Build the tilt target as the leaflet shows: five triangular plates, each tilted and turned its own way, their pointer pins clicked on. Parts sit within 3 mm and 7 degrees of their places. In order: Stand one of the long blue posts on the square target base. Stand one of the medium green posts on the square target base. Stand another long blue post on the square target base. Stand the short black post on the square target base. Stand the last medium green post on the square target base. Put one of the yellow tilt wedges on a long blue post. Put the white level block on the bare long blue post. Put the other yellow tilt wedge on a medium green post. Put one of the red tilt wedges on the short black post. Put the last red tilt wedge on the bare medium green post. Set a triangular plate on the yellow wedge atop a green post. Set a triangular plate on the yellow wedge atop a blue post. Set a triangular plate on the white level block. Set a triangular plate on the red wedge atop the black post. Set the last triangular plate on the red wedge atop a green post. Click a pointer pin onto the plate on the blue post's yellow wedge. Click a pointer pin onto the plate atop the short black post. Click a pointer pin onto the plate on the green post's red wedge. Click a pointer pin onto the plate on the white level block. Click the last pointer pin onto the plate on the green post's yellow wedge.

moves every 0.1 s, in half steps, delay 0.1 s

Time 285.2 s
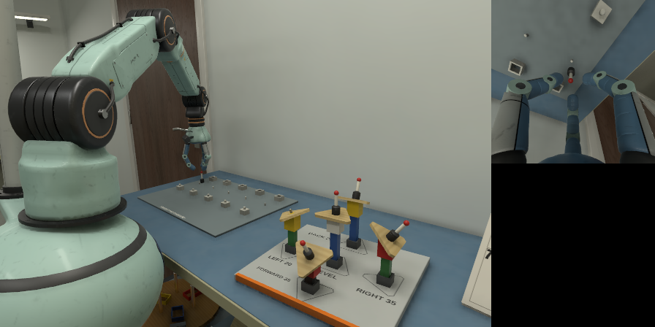C513 R457569541500600500432500573032t500475646i521512647m479512646e446463467

hold
R503510500
R506520500
R506530500
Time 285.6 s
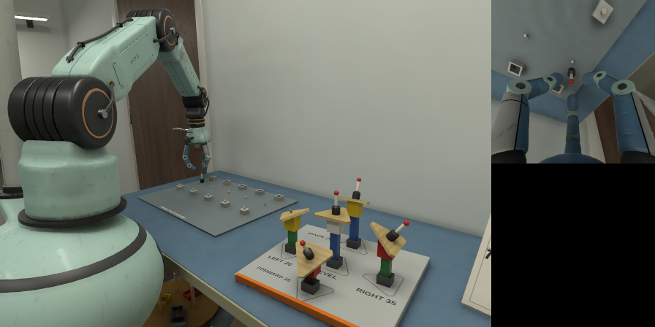C513 R458571541500600500432500573032t500475646i521512647m479512646e446463467

R504536501
R501534501
R497528500
R497514500
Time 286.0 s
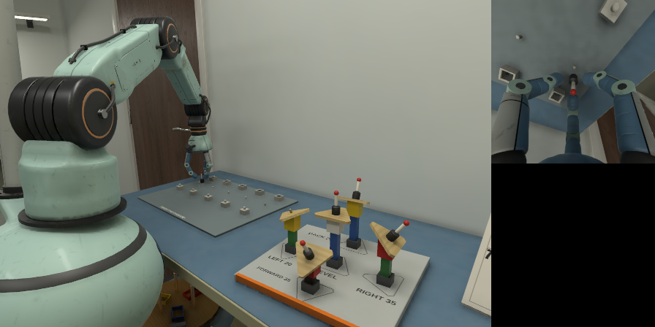C513 R458578541500600500432500573032t500475646i521512647m479512646e447468469

hold
hold
Rt500509500i491495500m510495500
Rt500514500i491495501m509495501
Rt500513500i491495501m509495501
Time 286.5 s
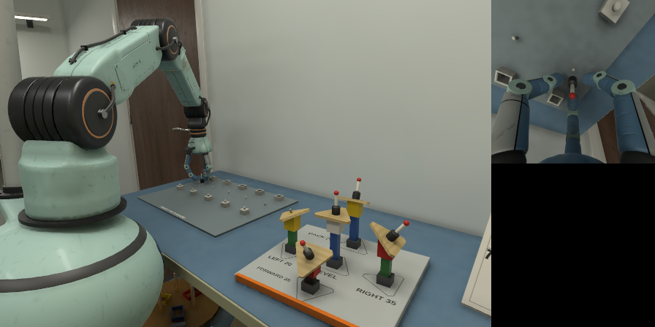C513 R458579541500600500432500573029t500477647i519511647m480511647e446469469

Ri492495499m509495499
hold
Ri496498499
Ri497499499m504498499
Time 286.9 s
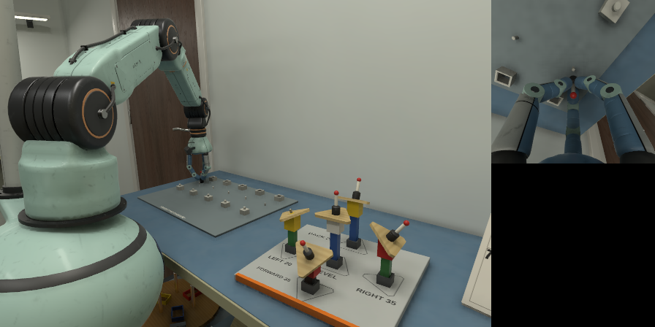C513 R458579541500600500432500573005t500490647i509505647m491505647e446469469

Ri495498499m505497499
Ri493497498m507497498
Rt500502499i492497497m508496497
Ri491497495m508496495
Rt500503498i491498494m509497494
R501500501
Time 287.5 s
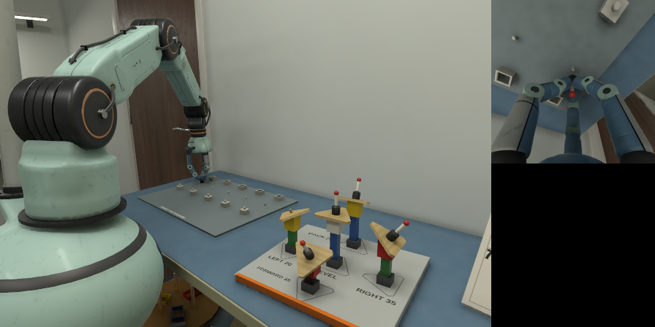C513 R458579541500600500432500573002t500489647i508504648m492504648e446468469

R501488501
R501472501
R503458497
R506454486
